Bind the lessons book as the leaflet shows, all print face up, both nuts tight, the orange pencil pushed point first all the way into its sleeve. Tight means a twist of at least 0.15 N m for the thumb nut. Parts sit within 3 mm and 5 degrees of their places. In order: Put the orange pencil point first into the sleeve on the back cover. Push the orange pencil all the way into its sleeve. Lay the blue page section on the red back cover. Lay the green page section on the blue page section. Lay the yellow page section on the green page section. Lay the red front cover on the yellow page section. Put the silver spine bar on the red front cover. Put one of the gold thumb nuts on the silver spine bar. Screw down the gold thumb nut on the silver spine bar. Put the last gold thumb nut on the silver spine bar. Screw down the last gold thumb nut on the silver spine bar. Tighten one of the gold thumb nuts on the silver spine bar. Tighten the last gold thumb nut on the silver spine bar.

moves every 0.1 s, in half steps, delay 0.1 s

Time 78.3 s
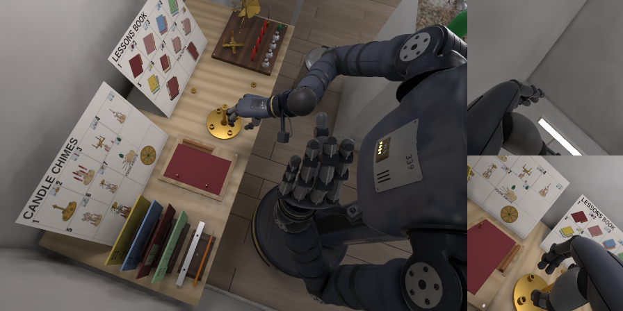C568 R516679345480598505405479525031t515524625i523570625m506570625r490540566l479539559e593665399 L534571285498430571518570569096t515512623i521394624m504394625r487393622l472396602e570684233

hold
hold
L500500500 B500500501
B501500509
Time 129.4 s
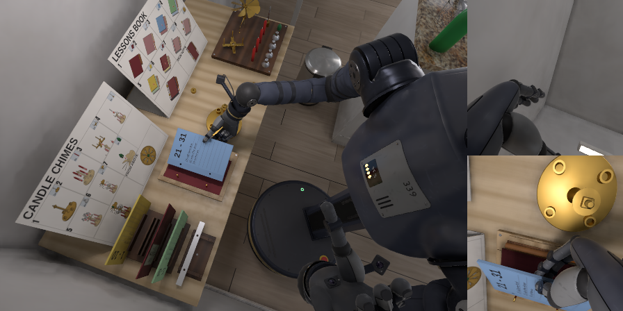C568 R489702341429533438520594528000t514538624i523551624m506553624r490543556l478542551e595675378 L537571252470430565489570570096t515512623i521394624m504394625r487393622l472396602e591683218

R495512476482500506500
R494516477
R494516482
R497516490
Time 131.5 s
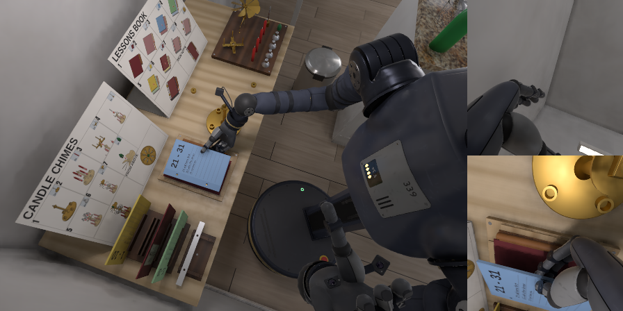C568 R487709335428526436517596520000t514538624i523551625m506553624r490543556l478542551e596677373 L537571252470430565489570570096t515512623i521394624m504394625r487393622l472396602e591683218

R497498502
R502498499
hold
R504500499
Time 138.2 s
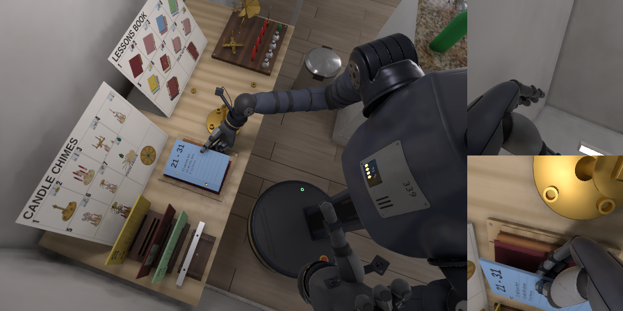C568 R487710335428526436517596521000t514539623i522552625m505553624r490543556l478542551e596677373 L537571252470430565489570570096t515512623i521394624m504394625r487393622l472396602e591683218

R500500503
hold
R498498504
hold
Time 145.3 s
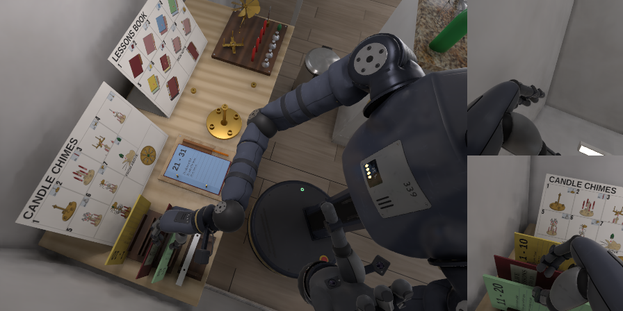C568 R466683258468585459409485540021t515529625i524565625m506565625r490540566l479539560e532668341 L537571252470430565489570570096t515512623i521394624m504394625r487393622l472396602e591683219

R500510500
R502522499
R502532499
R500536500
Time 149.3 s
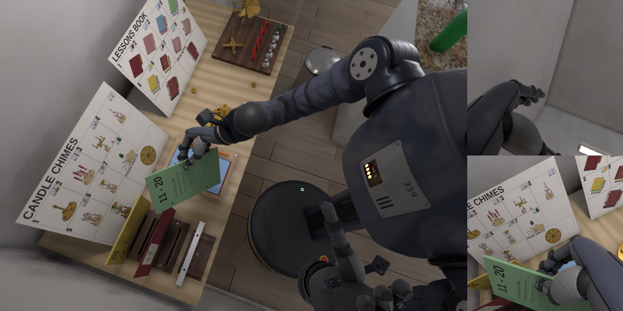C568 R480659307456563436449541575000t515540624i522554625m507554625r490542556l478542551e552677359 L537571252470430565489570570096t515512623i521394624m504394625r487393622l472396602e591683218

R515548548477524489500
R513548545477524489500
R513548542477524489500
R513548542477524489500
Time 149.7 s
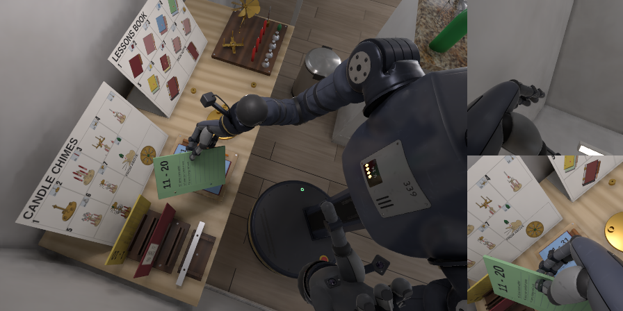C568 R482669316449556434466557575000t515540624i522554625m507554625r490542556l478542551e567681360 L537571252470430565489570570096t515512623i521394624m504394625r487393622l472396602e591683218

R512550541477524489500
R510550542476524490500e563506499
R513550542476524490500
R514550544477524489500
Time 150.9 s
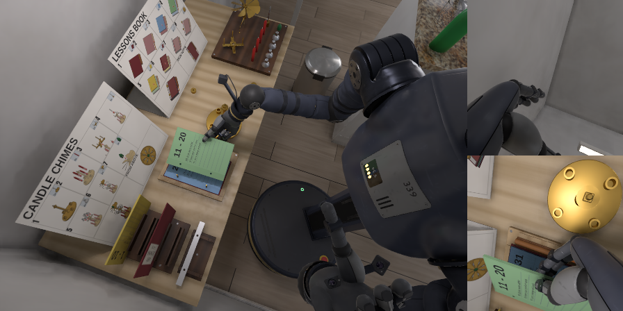C568 R489700343428537442513590541000t515540624i522554625m507554625r490542556l478542551e597680364 L537571252470430565489570570096t515512623i521394624m504394625r487393622l472396602e591683218

hold
hold
hold
hold
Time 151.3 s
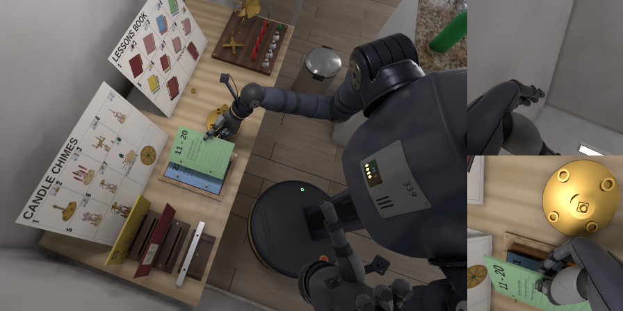C568 R489701344427537442514591540000t515540624i522554625m507554625r490542556l478542551e598680363 L537571252470430565489570570096t515512623i521394624m504394625r487393622l472396602e591683218

hold
R497502492496500501500
R495506484492500503500
R493510473489500505500e504498502
R492514469489500505500e505496514
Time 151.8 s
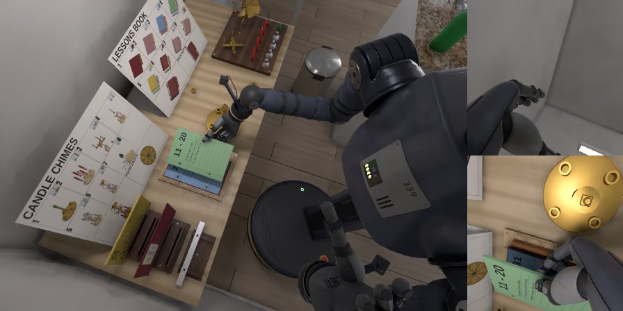C568 R488702340427532440512593535000t515540624i522554625m507554625r490542556l478542551e599680363 L537571252470430565489570570096t515512623i521394624m504394625r487393622l472396602e591683218

R493514473492500503500e500498507
R494514477497500502500t504537480i497481491r500501499
R495514484
R497516490
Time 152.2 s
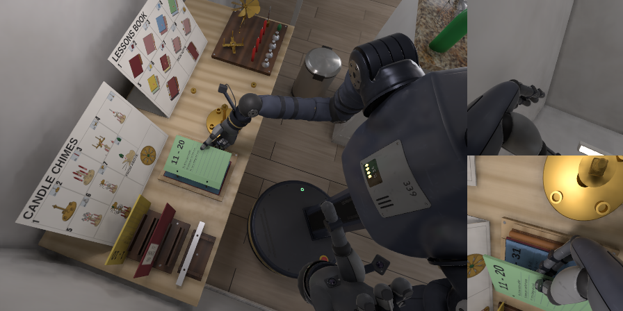C568 R487705335426529439510594532000t515540624i522554625m507554625r490543556l478542551e598681362 L537571252470430565489570570096t515512623i521394624m504394625r487393622l472396602e591683218

R502516496
R503512498
R503508498
hold
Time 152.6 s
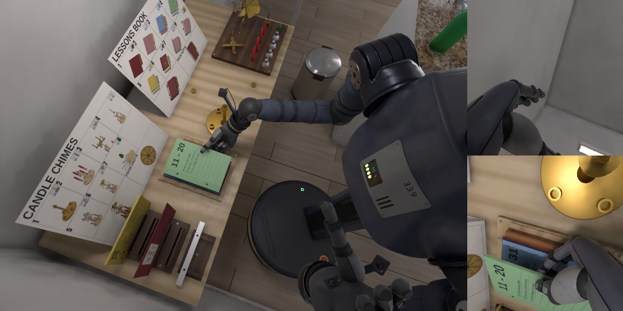C568 R487708335426529439510594532000t515540624i522554625m507554625r490543556l478542551e599681361 L537571252470430565489570570096t515512623i521394624m504394625r487393622l472396602e591683218

R499502498
R496502501
R494504502
R494504502
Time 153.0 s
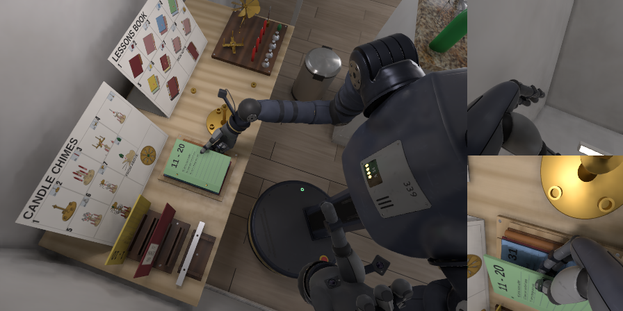C568 R486708334426529439510594532000t515540624i522554625m507554625r490543556l478542551e599681361 L537571252470430565489570570096t515512623i521394624m504394625r487393622l472396602e591683218

R500502500
R503500498
R503500498
R502502499
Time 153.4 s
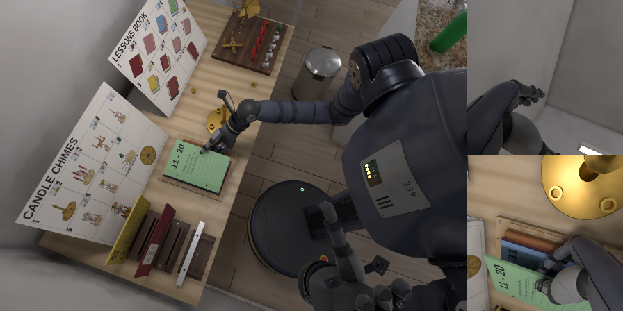C568 R486709334426529439510594532000t515540624i522554625m507554625r490543556l478542551e599681361 L537571252470430565489570570096t515512623i521394624m504394625r487393622l472396602e591683218

hold
hold
hold
R499494496506500498500t501520492i499490496m499490495
R498490494514500495500t499500500i500499500m500499500
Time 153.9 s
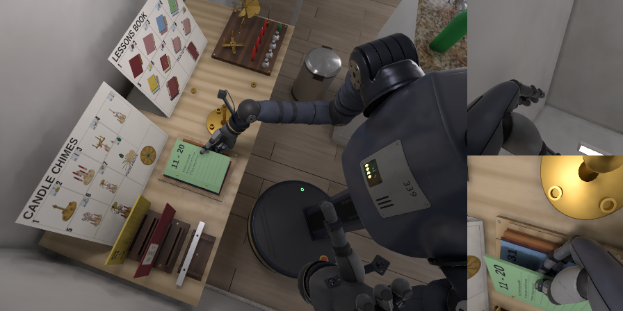C568 R486709334426529439511594533000t515540624i522554625m507554625r490543556l478542551e598681360 L537571252470430565489570570096t515512623i521394624m504394625r487393622l472396602e591683218

R499488491523500491500t500499500i500502500m500501500
R497490490531500488500t500498500i499503500m500503500
R497496490533500488500t500497499i499503499m500503499
R496504491536500489500t500492500i500507500m500508500r500499502l500499501e461506494
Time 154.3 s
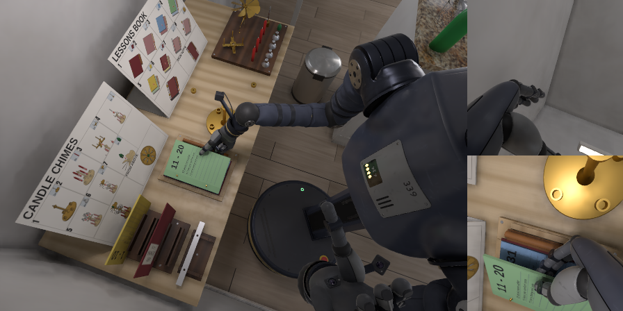C568 R486708333429545446517585549004t515538625i522558626m507557626r490543556l478542551e592683358 L537571252470430565489570570096t515512623i521394624m504394625r487393622l472396602e591683218

R498508494536500489500t500491500i501509500m499509500r500497503l500500503e462504495
R498512497536500489500i502505500m499506500r500498506l500499505e463504493
R499514498536502489500t500497500r500499504l500498505e463504490
R498510501533502488500l501497507
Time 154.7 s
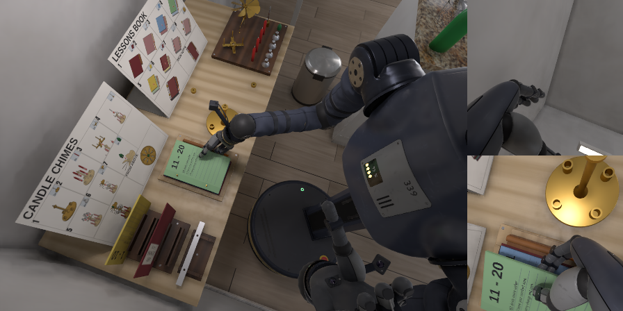C568 R486710333433563460523568570021t515529624i523566625m506565625r490540561l478541555e585683358 L537571252470430565489570570096t515512623i521394624m504394625r487393622l472396602e591683218

R503506508527502490500r500500502l501498507
R506502515521500492500r500500502l501500504
R508498521515500494500r500500502l500501500
R508492524512500496500r500500502l500500498
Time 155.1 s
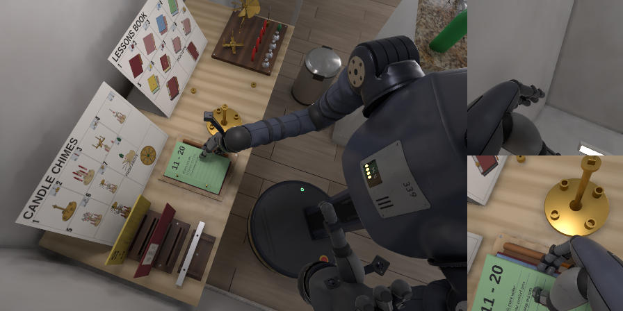C568 R487711336438574474527552581021t515529624i524565625m506565625r490540563l479539562e581683358 L537571252470430565489570570096t515512623i521394624m504394625r487393622l472396602e591683218

R506480523510500497500r500500502l500500498
R506466518509498499500r500500502
R500442503511488502500e480494520
R494426485512474503500e469492525
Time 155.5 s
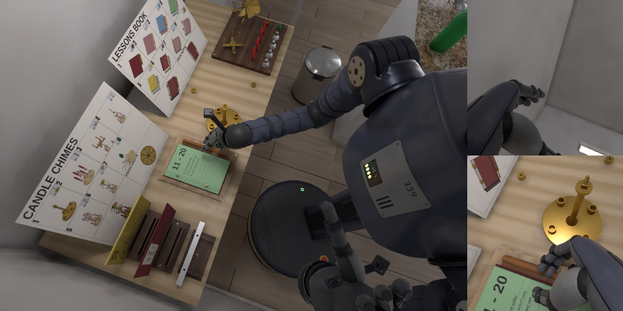C568 R488706340439577478526545585021t515529624i523565625m506565625r490540566l478539560e579683361 L537571252470430565489570570096t515512623i521394624m504394625r487393622l472396602e591683218

R486428473514468505500e459490522
R478438466515466507500e455490516
R467450457515466507500e449492508
R459464451515466507500e446490500
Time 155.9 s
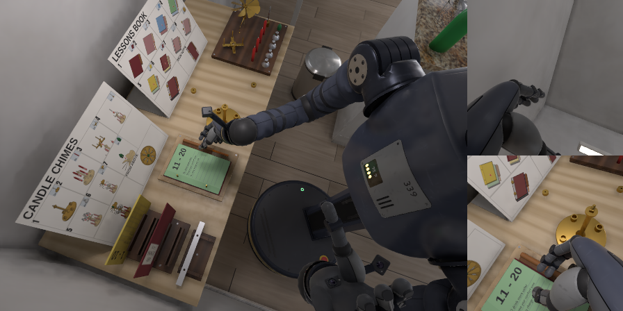C568 R485691334442577473503536593021t515529624i523565625m506565625r490540566l478539560e569681364 L537571252470430565489570570096t515512623i521394624m504394625r487393622l472396602e591683218

R455476444515466507500e446490494
R452482444515466507500e447490492
R446484443514466505500e445488488
R442484441514466505500e443484487
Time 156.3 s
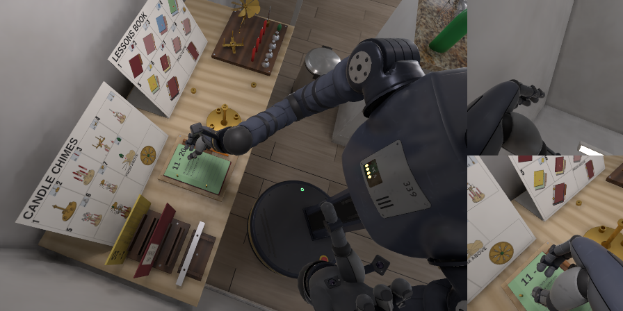C568 R475686322446578467478525594021t515529624i523565625m506565625r490540566l478539560e557678362 L537571252470430565489570570096t515512623i521394624m504394625r487393622l472396602e591684219

R441484442513466508500e446482487
R443486445513466508500e449482488
R446486445515466507500e451480486
R446488443515466507500e452478485
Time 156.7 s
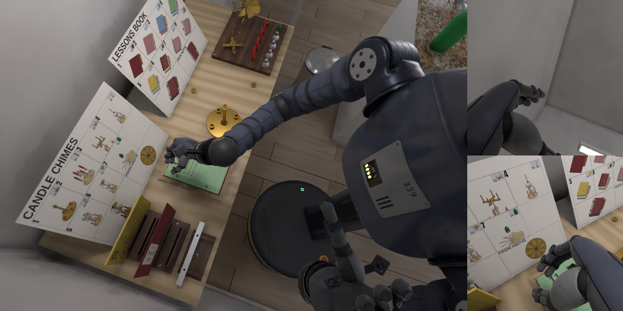C568 R462683309452579463454513588021t515529624i523565625m506565625r490540566l478539560e545674359 L537571252470430565489570570096t515512623i521394624m504394625r487393622l472396602e591684219

R445490441512466506500
R444490439512468506500
R445490434513466508500
R446490433515466507500
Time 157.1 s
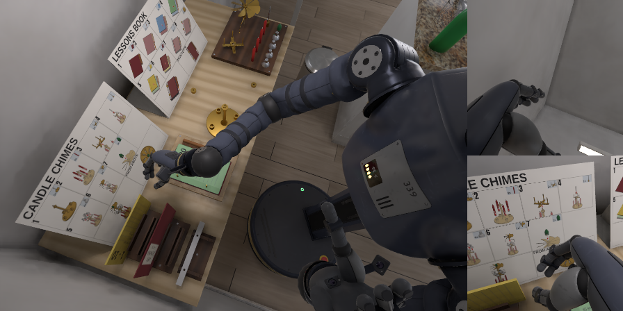C568 R451681296458581460434502575021t515529624i523565625m506565625r490540566l478539560e535669354 L537571252470430565489570570096t515512623i521394624m504394625r487393622l472396602e591683219

R451496429515466507500
R458502424512466506500e459472468
R463510421512468506500e464474464
R467514420512472506500e471478457
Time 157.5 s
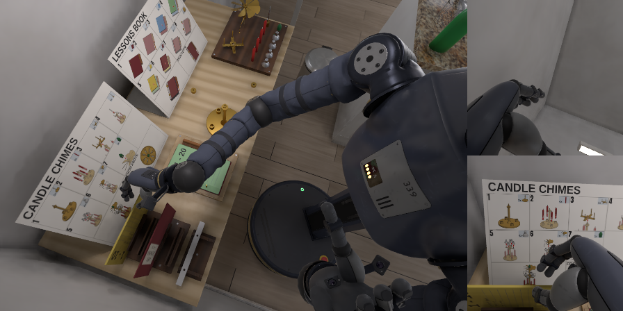C568 R440681281464584459417492555021t515529624i523565625m506565625r490540566l478539560e526663347 L537571252470430565489570570096t515512623i521394624m504394625r487393622l472396602e591683219

R476514433509478506500e479482461
R484510450505484504500
R493506473501490502500
hold
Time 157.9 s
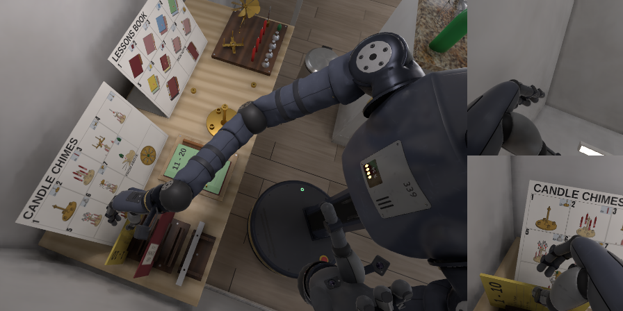C568 R436684268468586459410486542021t515529624i523565625m506565625r490540566l478539560e523660340 L537571252470430565489570571096t515512623i521394624m504394625r487393622l472396602e591683218

R501500502500500500500
hold
hold
R499508498
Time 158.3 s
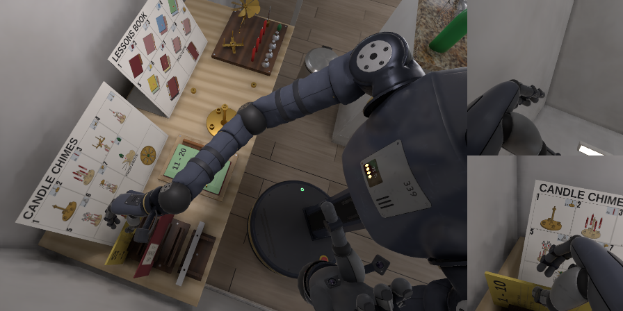C568 R436684268468586459410486541021t515529624i523565625m506565625r490540566l478539560e523660340 L537571252470430565489570570096t515512623i521394624m504394625r487393622l472396602e591683218

R497518500501500502500
R497528502501498502500
R497534502
R497536502
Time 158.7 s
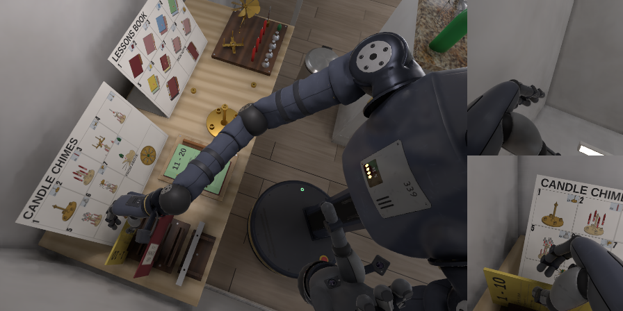C568 R435689268468586460410485540021t515529624i523565625m506565625r490540566l478539560e524661340 L537571252470430565489570570096t515512623i521394624m504394625r487393622l472396602e591683218

R500532500t500504500i500497500m500496500
R501520502t500505500i500496500m500495500
Rt500505500i500496500m500495500
Rt500505500i500496500m500495500
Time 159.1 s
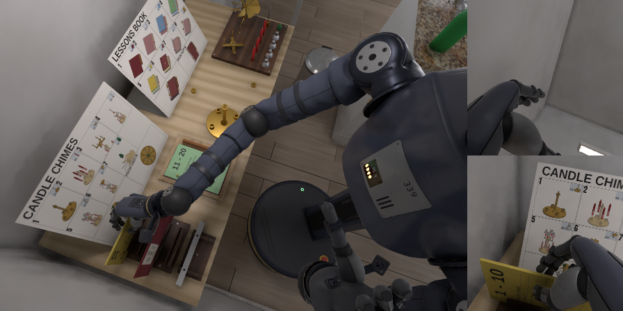C568 R435693268468586460410485540013t515533624i524561625m506561625r490540566l478539560e525663339 L537571252470430565489570570096t515512623i521394624m504394625r487393622l472396602e591683218

Rt500505500i500496500m500495500
Rt500505500i500496500m500495500
Rt500505500i500495500m500495500
Rt500501500i500495500m500495500
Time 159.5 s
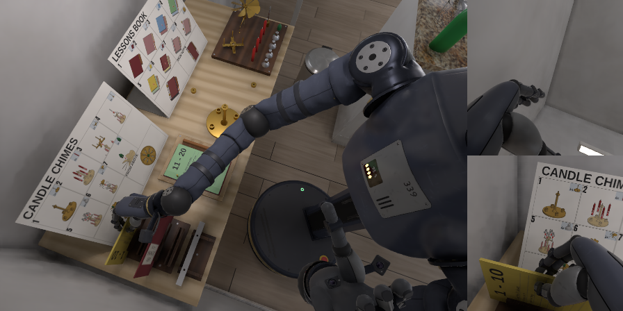C568 R435694268468586460410485540003t515538625i524556625m506556626r490540566l478539560e525663339 L537571252470430565489570570096t515512623i521394624m504394625r487393622l472396602e591683218

R500500500498502501500t500500499i500495500m500500499
Rt501510497i499497499m500496498
R500500500500500500500t502526490i498492496m499489494r500500498l500501498
Rt505538481i496485493m498483491r500500497l501500497
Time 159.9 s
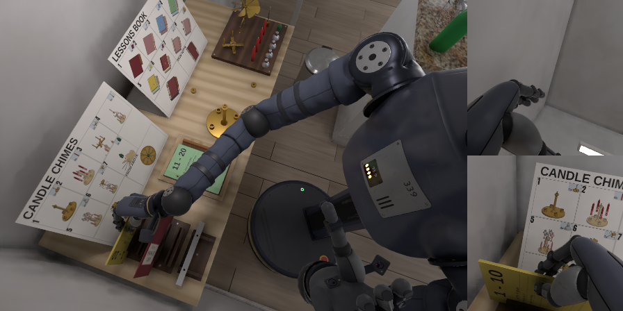C568 R435693268467585460410485541000t515539624i524554625m506554626r490540566l478539559e525663339 L537571252470430565489570570096t515512623i521394624m504394625r487393622l472396602e591683218

Rt506540477i496482490m498480488l501501497
R500498500t505538478r500500497l501501497
R500484500r500500497
R501468502l500500498
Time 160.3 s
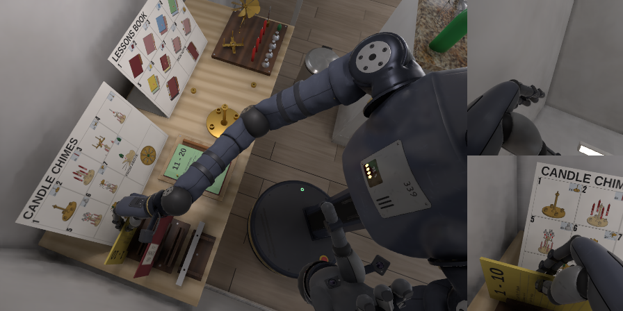C568 R435693268468586460410485541000t515541624i523554625m507554626r490540562l479540555e525663339 L537571252470430565489570570096t515512623i521394624m504394625r487393622l472396602e591683218

R504450512497502500500r500500497l500500498
R509440530493506497500e493494532
R521436556486512495500r500501497l500501498e502500550
R532440578483518493500e516508563
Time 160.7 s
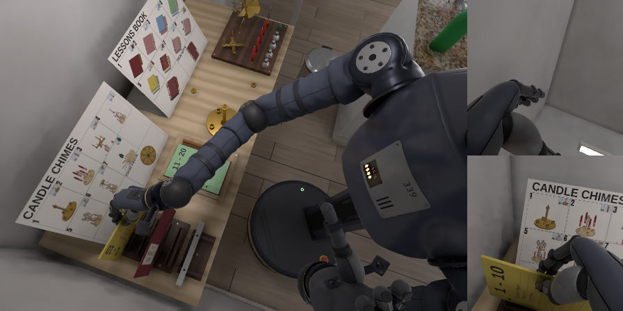C568 R437681275467584457412489546000t515541624i523555625m507554626r490540559l479541553e525662346 L537571252470430565489570570096t515512623i521394624m504394625r487393622l472396602e591683218

R543450587480520490500
R554462585477522489500r500501499l500501498
R560474580476524488500
R562484579476524488500
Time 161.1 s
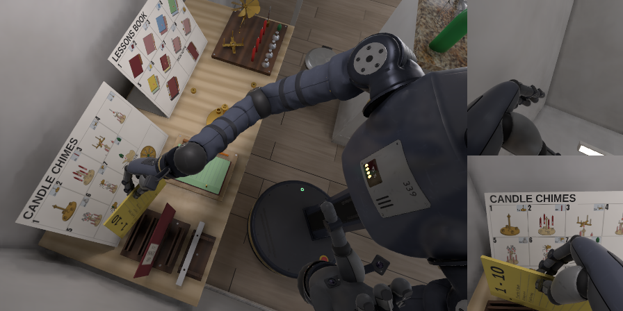C568 R448672292465579449420504560000t515541624i523555625m507554626r490541557l478542551e532666359 L537571252470430565489570570096t515512623i521394624m504394625r487393622l472396602e591683218

R557490575475524489500r499501499e550518552
R554494572475524489500e551516550
R550502565475524489500e551516540
R545510559476524488500
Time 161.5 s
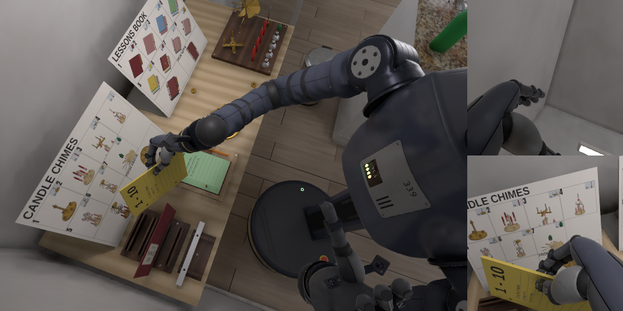C568 R459670307461571441433522571000t515541624i523555625m507554626r490542556l478542551e543670369 L537571252470430565489570570096t515512623i521394624m504394625r487393622l472396602e591683218

R539516551476526488500
R537522545475524489500
R538526542475524489500
R537528540475524489500
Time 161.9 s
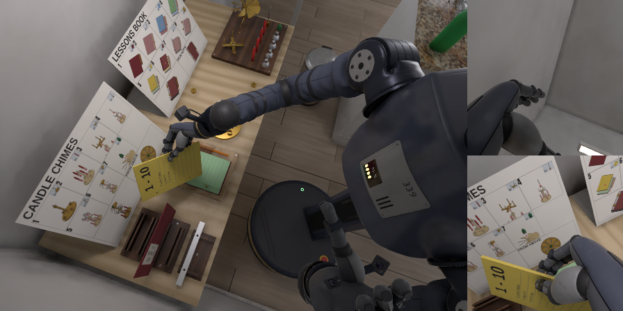C568 R467674317456563436449540576000t515541624i523555625m507554626r490542556l478542551e556674373 L537571252470430565489570570096t515512623i521394624m504394625r487393622l472396602e591684218

R534528537475526489500
R533530535475526489500
R530532535476524488500e555510505
R527532534476524488500
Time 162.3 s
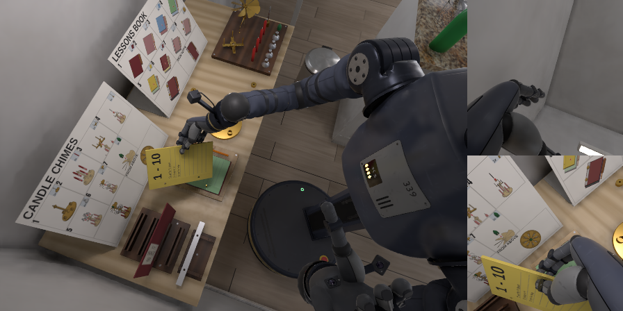C568 R474680325449555434467558574000t515541624i523554625m507554626r490542556l478542551e569677373 L537571252470430565489570570096t515512623i521394624m504394625r487393622l472396602e591683218

R527534530475524489500
R527538527476524490500
R528536529477524489500
R527534530476524488500
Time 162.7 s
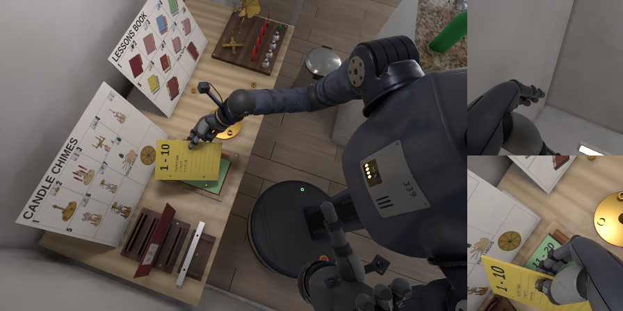C568 R480687332441547435485573567000t515541624i523554625m507554625r490542556l478542551e581679371 L537571252470430565489570570096t515512623i521394624m504394625r487393622l472396602e591683218

R527536530475524489500
R528538532475524489500
R529536533476524490500e551500488
R526532533476524490500e546498489
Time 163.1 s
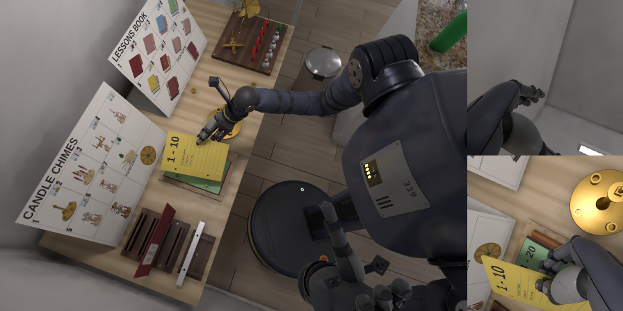C568 R485695339433541438503585553000t515541624i523554625m507554626r490542556l478542551e592680368 L537571252470430565489570570096t515512623i521394624m504394625r487393622l472396602e591683218

R526530528477522489500e539498486
R522526524481518491500
R513516515489512495500
hold
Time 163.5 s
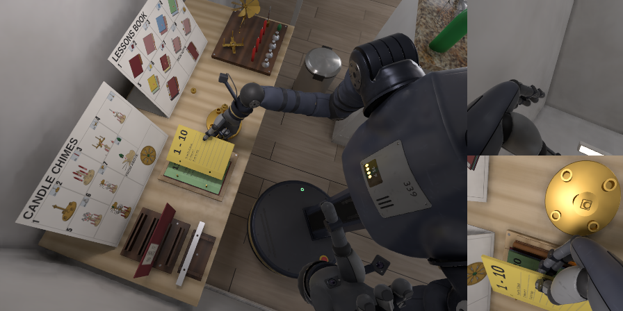C568 R489700344427537442514591540000t515541624i523554625m507554625r490542556l478542551e598680365 L537571252470430565489570570096t515512623i521394624m504394625r487393622l472396602e591683218

hold
hold
hold
R497504492496498501500
R494508482490498500500
